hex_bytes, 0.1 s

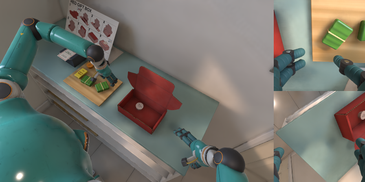R 241 657 177, -14 91 39, -41 -41 82, 126, tips 0 -75 145, 12 74 147, -12 74 147. L -113 711 555, 13 98 17, -80 0 59, 51, tips 0 35 145, 12 -34 147, -12 -33 146. Base. Camera 1645, 5 82 56, 100 -7 0

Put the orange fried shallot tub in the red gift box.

8008008008008008000008008008008008008008008008007C7920831800800800970800800800800800800800800800800800800
